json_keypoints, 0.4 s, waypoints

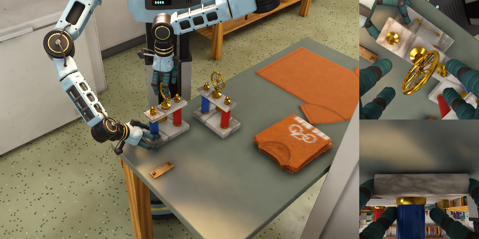R 352 -124 31, -41 67 -62, -85 -52 0, 90, tips 19 -50 130, 19 56 130, -19 20 129, -19 -33 131. L 325 -58 235, 0 0 -100, -91 42 1, 58, tips 19 37 131, 19 -37 131, -19 -37 131, -19 37 131. Base. Camera 1320 -154 985, -73 11 -67, 15 99 0
{"right": {"points": [401.5, -204.5, 104.6, 398.4, -95.4, 30.5, 305.2, -152.8, 30.7], "thumb": [18.8, -50.0, 130.4], "index": [18.6, 55.7, 130.3], "middle": [-18.6, 20.1, 129.1], "ring": [-18.6, -32.7, 131.5]}, "left": {"points": [325.1, -58.3, 355.1, 289.2, -41.3, 235.3, 360.0, -74.4, 234.9], "thumb": [19.0, 37.1, 131.1], "index": [18.6, -37.3, 131.4], "middle": [-18.6, -36.6, 131.1], "ring": [-18.6, 36.7, 130.9]}, "base": [0.0, 0.0, 0.000]}

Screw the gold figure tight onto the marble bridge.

{"right": {"points": [400.6, -205.4, 104.8, 391.5, -99.9, 30.9, 310.4, -150.1, 30.8], "thumb": [18.8, -44.7, 131.5], "index": [18.6, 41.9, 132.3], "middle": [-18.6, 43.1, 132.0], "ring": [-18.6, -42.6, 131.7]}, "left": {"points": [324.1, -59.0, 355.3, 290.9, -79.1, 235.3, 356.9, -38.6, 235.2], "index": [18.6, -37.2, 131.5], "middle": [-18.6, -37.1, 131.0], "ring": [-18.6, 36.6, 130.9]}, "base": [-0.2, 0.0, 0.000]}
